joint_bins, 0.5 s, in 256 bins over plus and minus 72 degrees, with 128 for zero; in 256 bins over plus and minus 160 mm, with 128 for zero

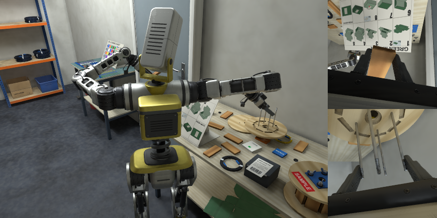R joints 57 113 -84 113 44 -83 120, 185 -677 981, -19 -74 -64, 97 -25 -1, 89. L joints 90 36 -67 103 111 -70 -21, 420 -6 1161, 0 -71 -71, 100 0 0, 45. Torso joints 437. Base. Camera -932 86 1620, 88 -11 -46, -13 -99 -2

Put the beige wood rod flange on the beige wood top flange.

128 109 137 123 128 112 131 184 128 128 128 128 128 128 128 82 128 128 128 128
